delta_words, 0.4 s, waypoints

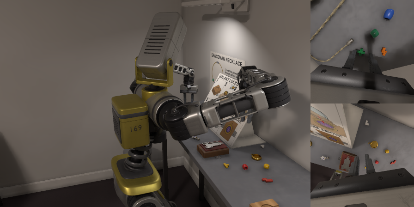R 376 466 1073, 4 100 7, 73 2 -68, 18. L 198 594 1685, 0 100 0, -95 0 32, 36. Base. Camera 636, -1 33 94, 100 4 0

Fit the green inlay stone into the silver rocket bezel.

R right 22 down 17 near 7 tipaway 2 cw 26 tipleft 2 L right 0 B500500500
